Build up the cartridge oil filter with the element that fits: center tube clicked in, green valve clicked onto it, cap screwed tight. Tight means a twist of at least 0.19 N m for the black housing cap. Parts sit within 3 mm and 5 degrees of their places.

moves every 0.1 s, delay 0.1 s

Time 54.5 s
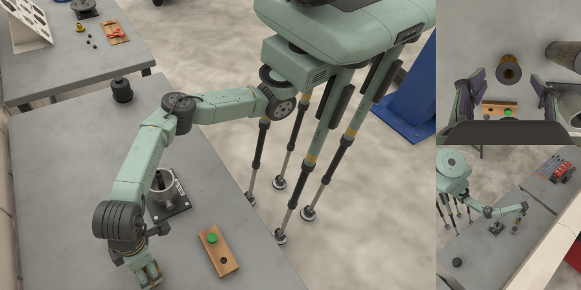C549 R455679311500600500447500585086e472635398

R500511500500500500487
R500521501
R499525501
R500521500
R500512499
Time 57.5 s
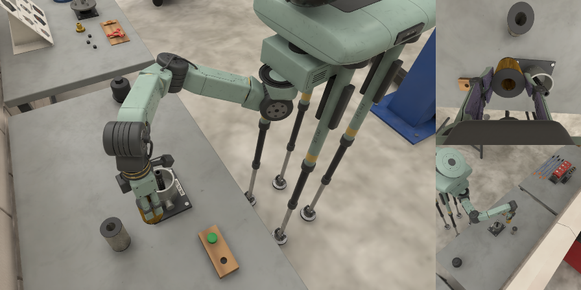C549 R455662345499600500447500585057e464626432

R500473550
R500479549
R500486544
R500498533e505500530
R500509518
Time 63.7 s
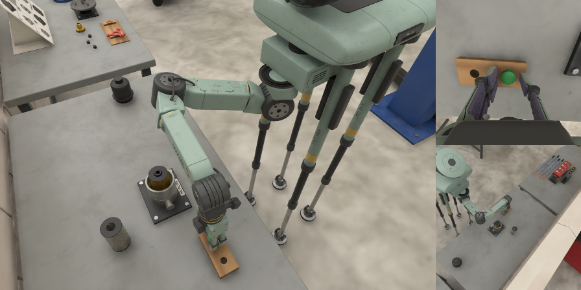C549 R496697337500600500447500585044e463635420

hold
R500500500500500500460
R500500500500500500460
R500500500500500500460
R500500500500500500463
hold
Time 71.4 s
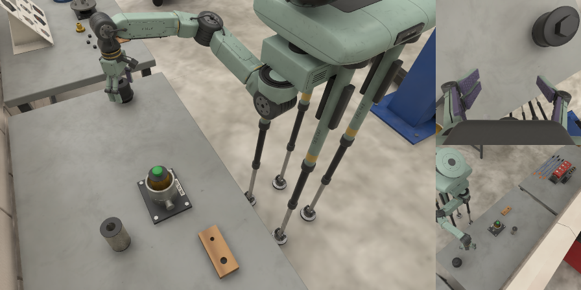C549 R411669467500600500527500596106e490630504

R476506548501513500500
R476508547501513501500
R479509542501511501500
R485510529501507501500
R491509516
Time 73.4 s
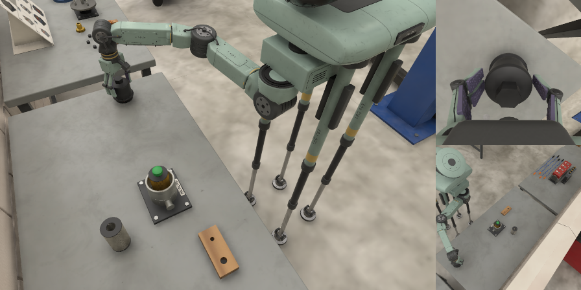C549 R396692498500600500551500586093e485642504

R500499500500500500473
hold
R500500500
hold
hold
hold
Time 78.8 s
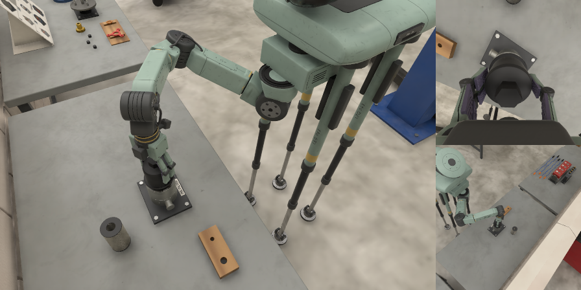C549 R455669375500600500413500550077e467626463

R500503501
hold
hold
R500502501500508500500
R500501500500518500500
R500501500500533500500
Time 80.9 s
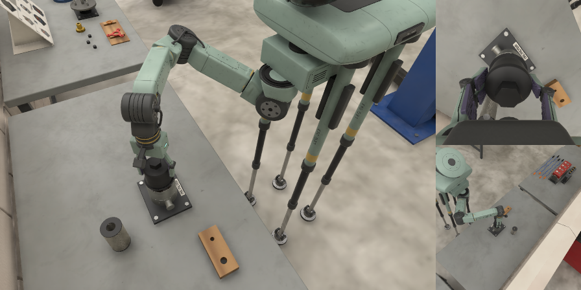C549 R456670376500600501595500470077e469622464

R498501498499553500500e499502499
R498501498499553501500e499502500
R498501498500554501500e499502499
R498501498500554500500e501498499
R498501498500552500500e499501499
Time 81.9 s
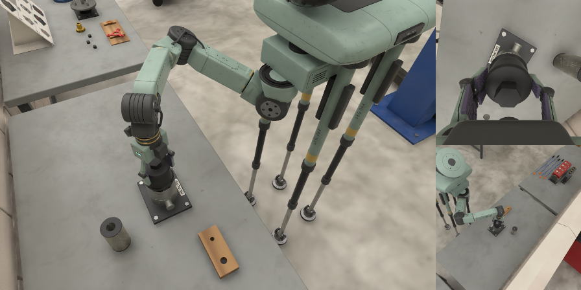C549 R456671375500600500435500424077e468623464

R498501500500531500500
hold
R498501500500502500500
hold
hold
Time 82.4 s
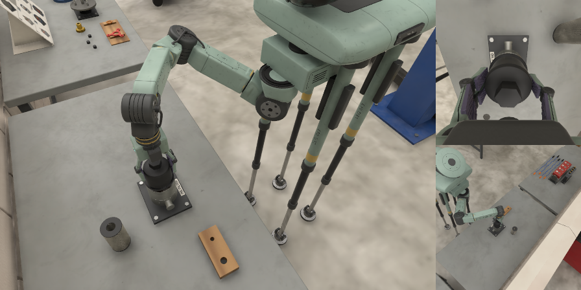C549 R456671375500600499411500454077e469622464

R500500500
hold
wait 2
R499501500500498500514
R498501500500493500513
R498502500501474500500
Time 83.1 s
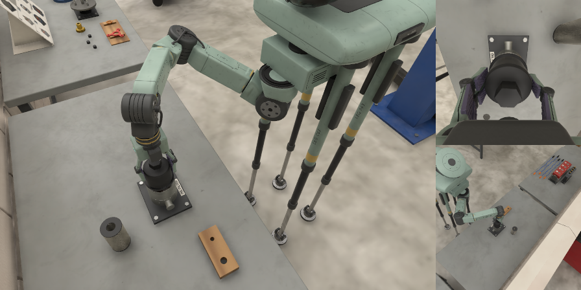C549 R455671375500600499412500452078e469622464

R500501500500455500500
R500500500500446500500
R500500500500444501500
R500500500500443501500
R501500500500444500500e498506499
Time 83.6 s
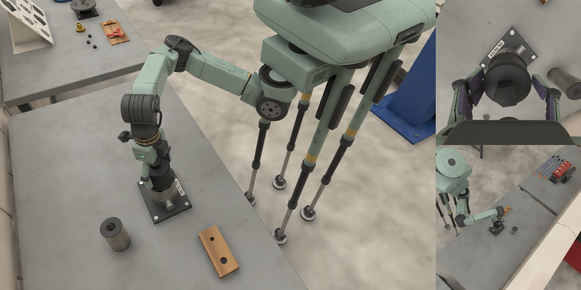C549 R455671375500600500480500402090e465630463

R500500500500444500500e500500500
R500500500500443500500e501497501
R500500500500443500500
R500500500500443500500e501498500
R500501500500444500500
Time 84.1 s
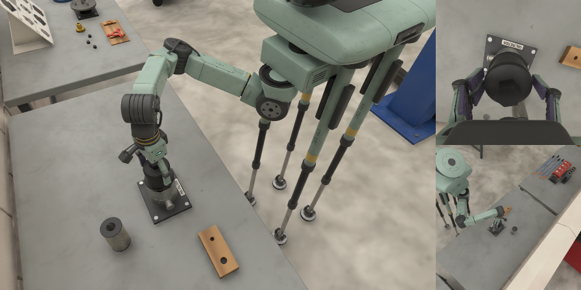C549 R455671375500600500576500434090e465632463

R500500501500445500500e501497500
R500500500500444500500e501497501
R500500500500444501500e499501499
R500500500500443500500e500500500
R500500500500444500500
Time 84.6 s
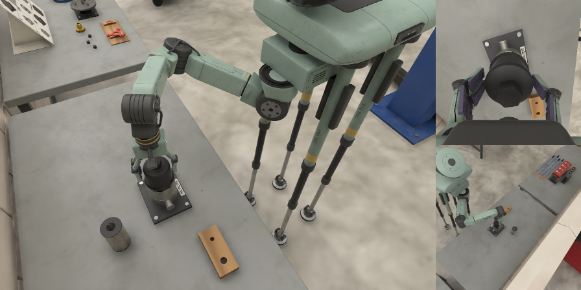C549 R455671375500600500595500532090e465632463

R500500500500444500500e501498500
R500500500500444500500e500499500
R500499500500443500500e502494501
R500500500500444500500
R500501500500444501500e501498500
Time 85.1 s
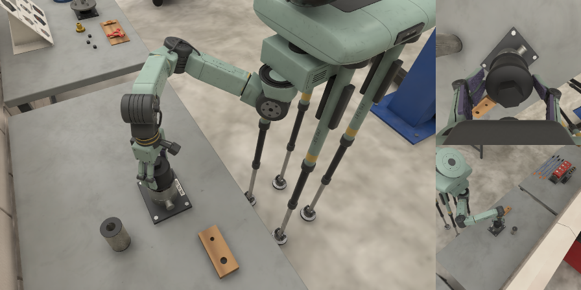C549 R455671375500600500520500598090e465631463

R500501500500447500476e501497500
R500499501500469500500
R500499500500494500500
R500501500500523500500
R500501499500545500500
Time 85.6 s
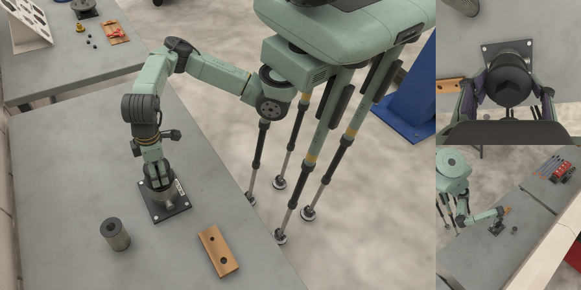C549 R455671376500600500468500595077e465631463

R500501499500555500500
R500501499500558500500
R500501499500557500500e504491500
R500501499500558500500
R500501499500556500500e500500499
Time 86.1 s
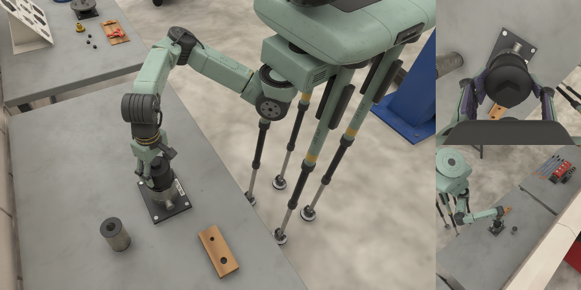C549 R455671376500600500563500578077e468624464

R500501498500556500500e500500499
R499501498500557500500e498503498
R499501498500557500500e500499499
R499501498500557500500e499502499
R499501498499557500500e500499500
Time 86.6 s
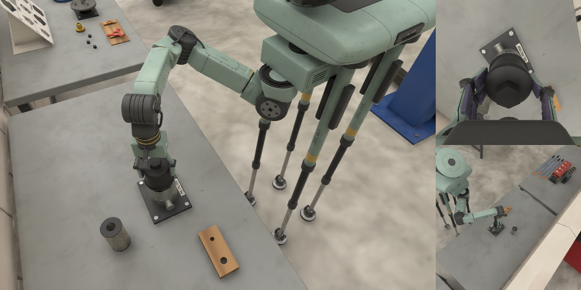C549 R455671376500600500600500496077e469623464

R499501498499557500500e499502500
R499501498499558500500e501498500
R498501498500557500500e499503499
R498501499500557500500e500499500
R498501499500558500500e498503500
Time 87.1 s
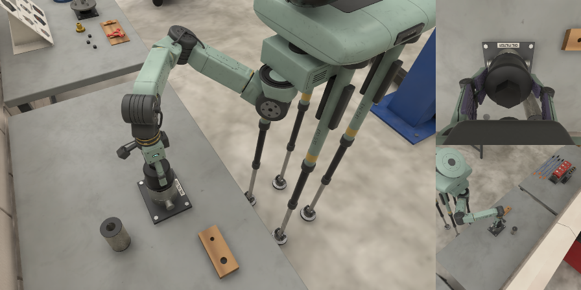C549 R456671376501600500536500407077e469623464

R498501499500557501500e501498501
R498501499500557501500e499503500
R498501499500557501500e501499500
R498501499500557500500e499502500
R498501500500553500500e500499500
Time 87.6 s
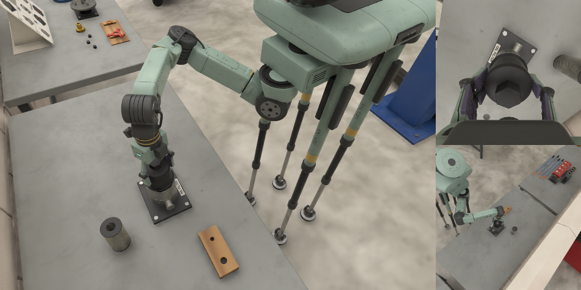C549 R456671376500600500437500422077e469623464

R498501500500533500500
hold
hold
R499501500500501500500
hold
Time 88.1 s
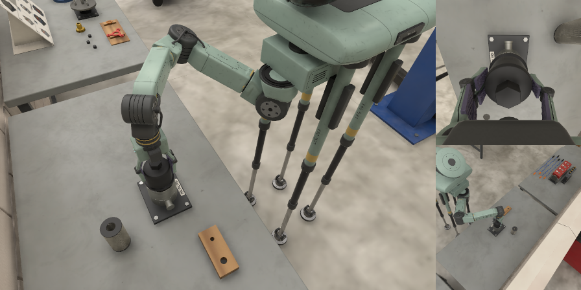C549 R455671376500600500412500453077e469622464

hold
R499501500500499500514
R499501500500494500513
R499500500500475500500
R500500500500455500500
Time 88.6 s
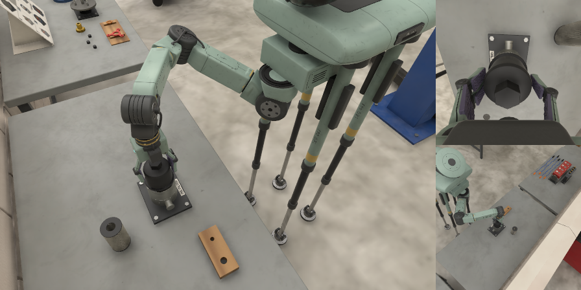C549 R455672376500600500416500446088e469622464

R500500500500445500500
R500500500500444501500e491522496
R500500500500443501500e493518497
R500501500500443500500e499503500
R500500500500444500500
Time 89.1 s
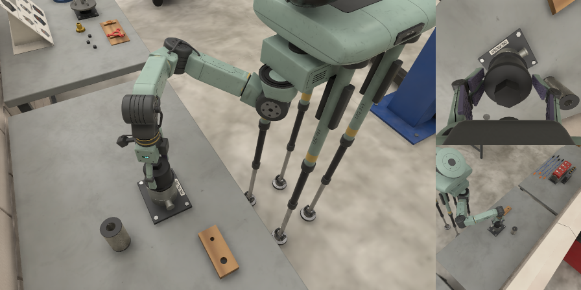C549 R455672376500600500490500400090e465632463

R500500500500445500500e501498500
R500500499500444500500
R500500500500443500500e500499499
R500500500500444500500e500499500
R500500501500444500500e500500500
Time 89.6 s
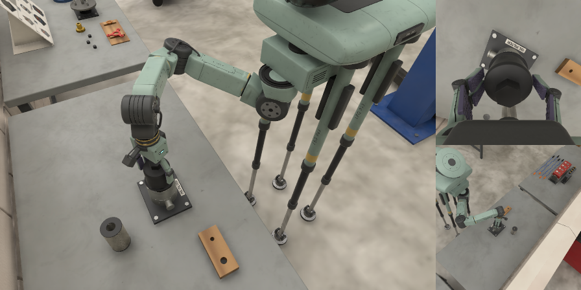C549 R455672375500600500587500451090e465632463

R500500500500443500500e501498500
R500500500500443500500
R500500500500444500500e500499500
R500500500500443500500e500500500
R500500500500443500500e501497500
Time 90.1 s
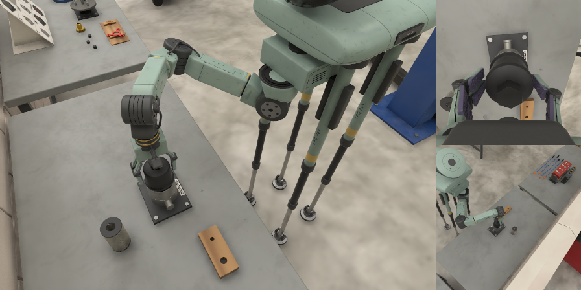C549 R455672376500600500586500551090e464632463

R500500500500444500500e500500500
R500500500500445500500e499502500
R500500500500445500500e500499500
R500500500500443500500e501498500
R500500500500447500476e502495501
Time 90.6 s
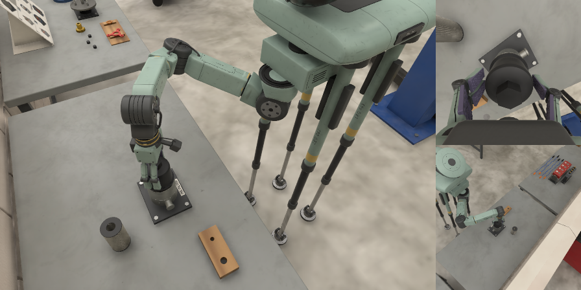C549 R455672376500600500500500600090e464632463

R500500500500468500500
R500500500500495500500
R500500500500524500500
R500500500500545501500e508482503
R500500499500555501500
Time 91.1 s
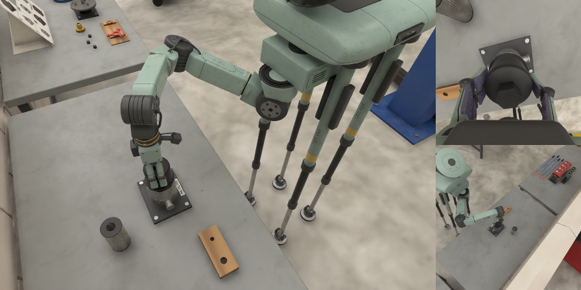C549 R455672376500600500484500599077e465630463

R500500499500557500500
R500500499500557500500e502494501
R500500499500556500500e500499500
R500500498500557500500e499502499
R500500498500557500500e500500499
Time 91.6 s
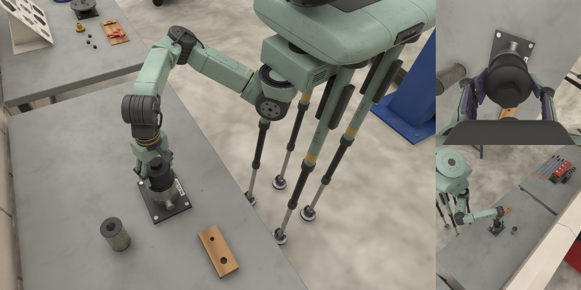C549 R455672376500600500571500571077e468623464

R499500498500555500500e499502500
R499500498499557500500e500499500
R499500498499556500500e499501500
R499500498500556500500e500500499
R499500498500556500500e499502499
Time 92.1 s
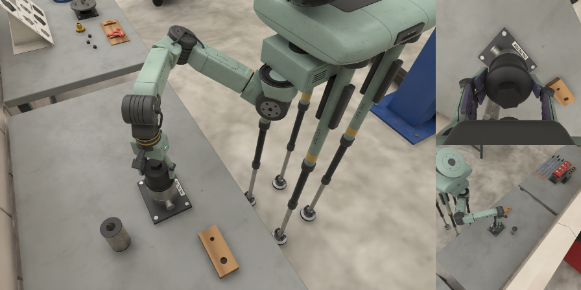C549 R455672376500600500593500464077e468623464

R498500498500557501500e500500500
R498500498499557501500e499502500
R498500498500557501500e501498500
R498500499500557501500e500500500
R498500499500556501500e500499499
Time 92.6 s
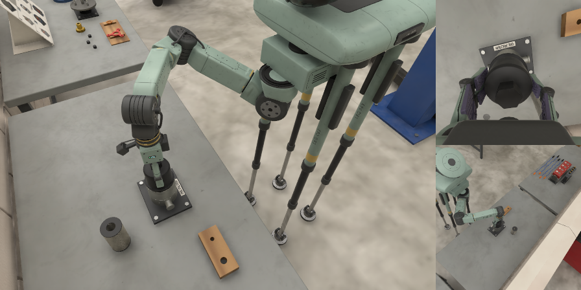C549 R456672376501600500516500401077e468623464

R498500499500557501500e499502499
R498500499500557500500e500499499
R498500499500556500500e499501499
R498500500500552500500
R498500500501532500500
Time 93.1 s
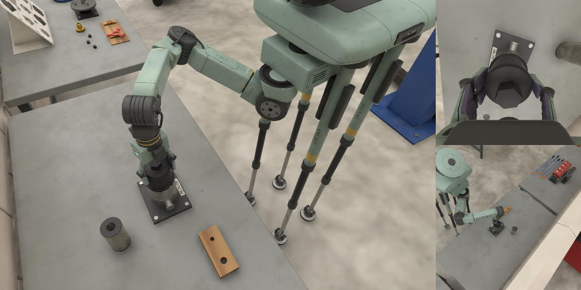C549 R456672375500600499422500437077e468623464

R498500500501512500500
hold
R498500500500500500500
hold
R500500500
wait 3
R499500500500498500514
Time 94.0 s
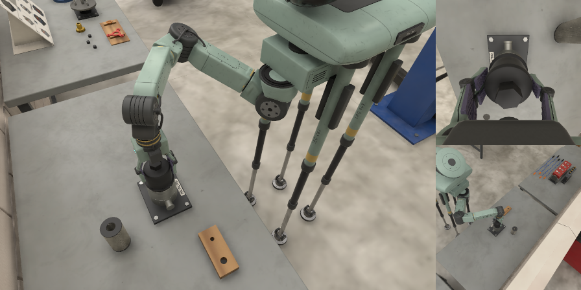C549 R455672375500600500412500453077e469621464

R498500500500493500513
R499500500500475500500
R500500500500455500500
R500500500500445500500
R500500500500443500500
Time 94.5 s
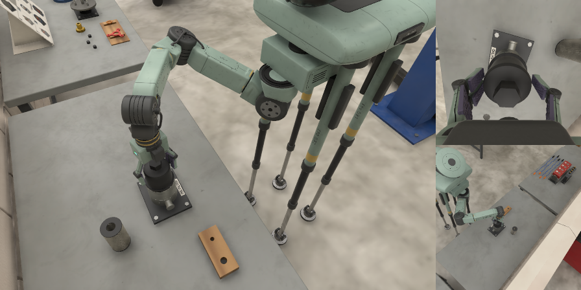C549 R455672376500600500433500425090e468624464

R500500500500444500500
R500500500500444500500e496510498
R500501500500444500500e498505499
R500500500500443501500e498505499
R500500500500443501500e500499500
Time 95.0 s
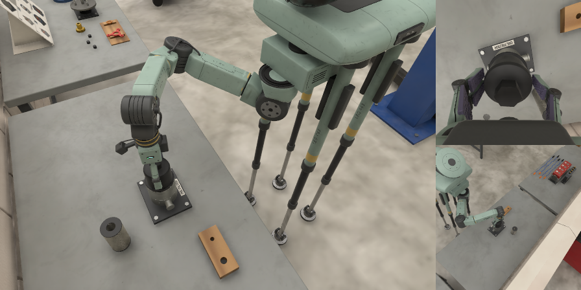C549 R455672376501600500531500405090e465631463

R501500500500444500500
R501500500500444500500e501497500
R500500500500444500500
R500500500500443500500e501497500
R500500500500444500500e501498500
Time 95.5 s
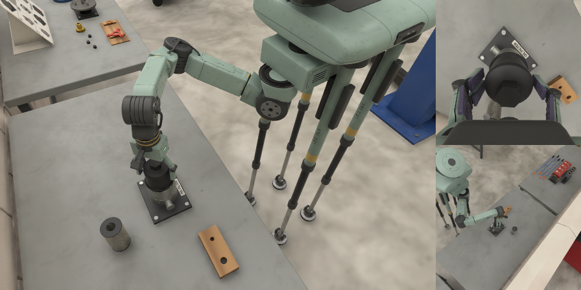C549 R455672376500600500598500481090e464632463

R499500500500444500500e500500499
R500500500500444500500e500500500
R500500500500444500500
R500500500500443500500e501497500
R500500500500444500500
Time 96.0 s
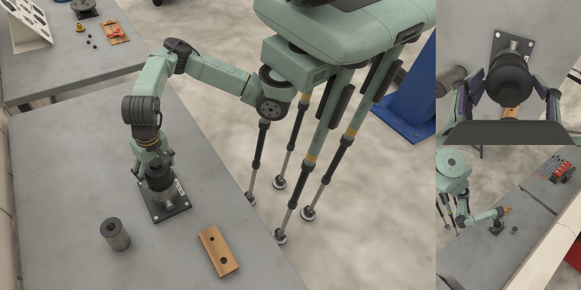C549 R455672376500600500574500568090e464633463

R500500500500444501500e501497500
R500500500500443500500e501498500
R500500500500448500476
R500500500500469500500
R500501500500494500500
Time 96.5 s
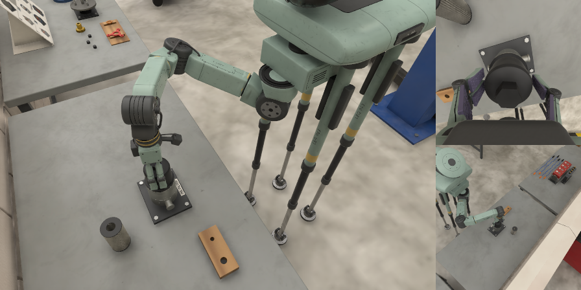C549 R455672375500600500470500595090e464633463

R500500500500522500500
R500500500500543500500
R500500500500553500500
R500500499500554500500
R500500499500553500500
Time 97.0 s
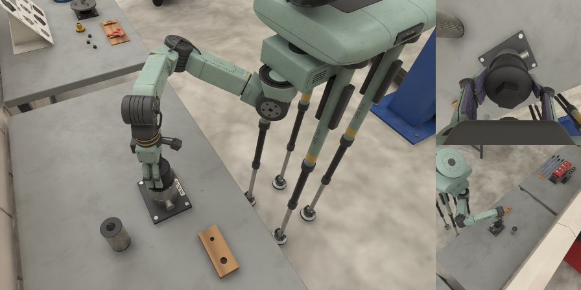C549 R455672376500600500513500599077e466629464

R500500499500554500500
R500500498500553500500e503492499
R500500498500553500500e500498498
R500500498500554500500e498502498
R500500498500554500500e499500498
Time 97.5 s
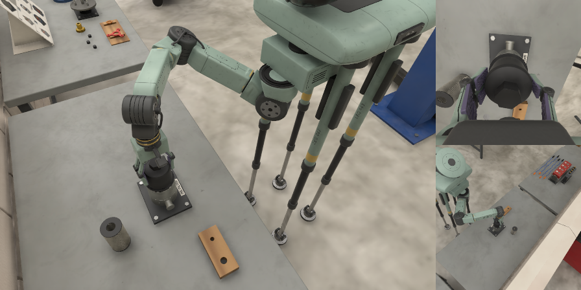C549 R455672376500600500585500553077e468623465

R499500498500553500500e498503498
R499500498499553500500
R499500498499553500500e500500499
R498500498499554500500e500500499
R498500498500553500500e497506499
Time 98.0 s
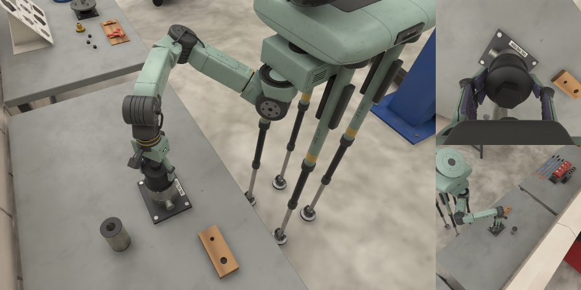C549 R456672376500600500586500449077e468623464

R498500498500554500500
R498500498499554501500e500500500
R498500498499553501500e500501500
R497500499500553501500e498504499
R497500499500552501500e499501500
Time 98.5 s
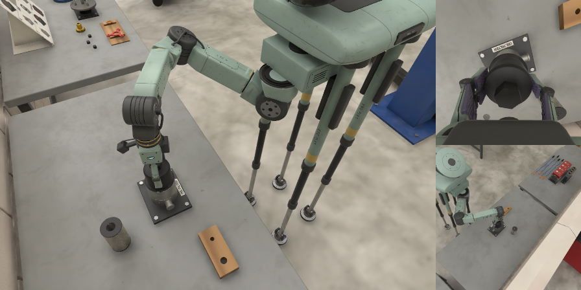C549 R456673376500600500504500400077e468623464

R497500499500554501500e499502500
R498500500500550500500e499502499
R498500500500531500500
hold
hold
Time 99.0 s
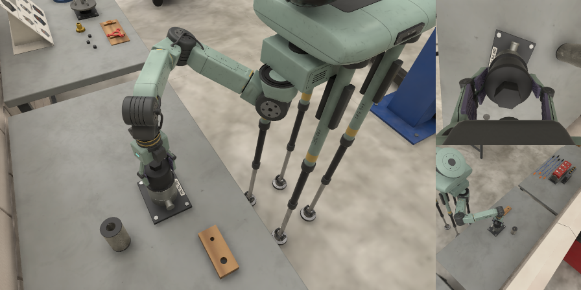C549 R456673375500600500429500430077e468624464

hold
R498500500500501501519
hold
hold
hold
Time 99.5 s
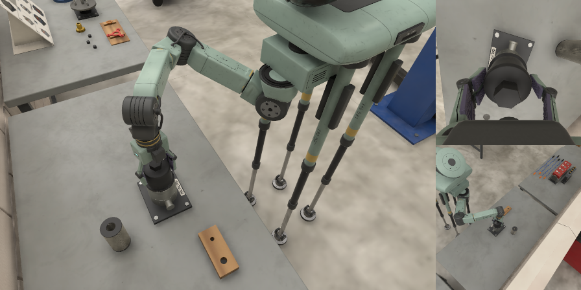C549 R455673375500600500427500432082e468624464

hold
hold
R500496500500500500504
R500488500
R500475500
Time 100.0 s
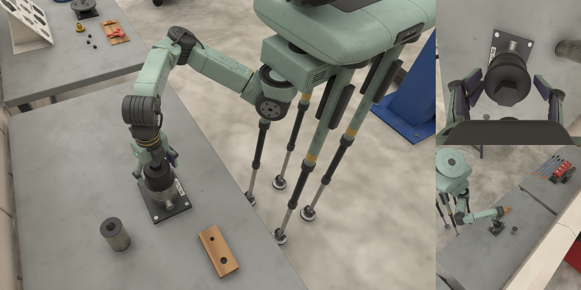C549 R455671375500600500427500432099e468623464

R500463500
R503457502
R508456505e508483497
R511464508
R512476509
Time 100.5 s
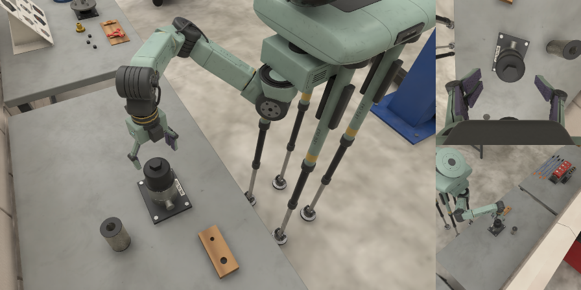C549 R457651377499600499427499432100e472615463

R509489506
R504496503
hold
hold
R500500500
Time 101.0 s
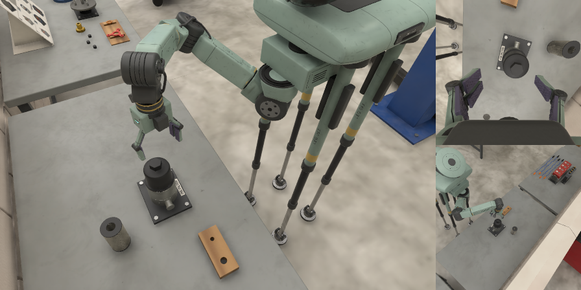C549 R460646379499600500427499432100e474612465

hold
hold
hold
hold
hold
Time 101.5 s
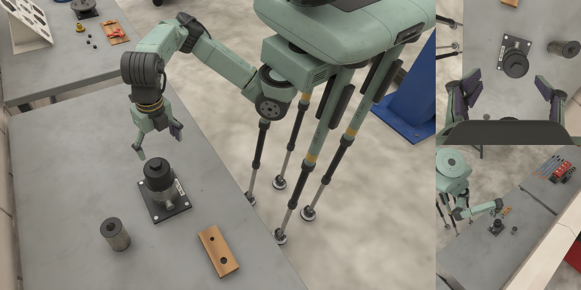C549 R460646379500600500427500432100e474612464

hold
hold
hold
hold
hold
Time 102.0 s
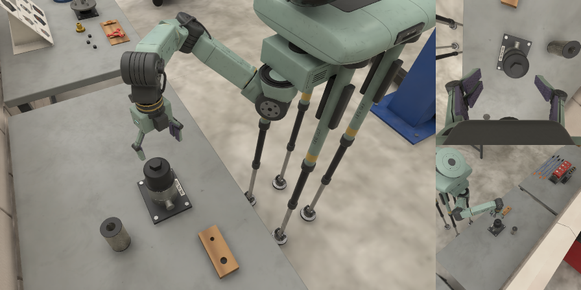C549 R460646379500600500427500432100e474612464

done
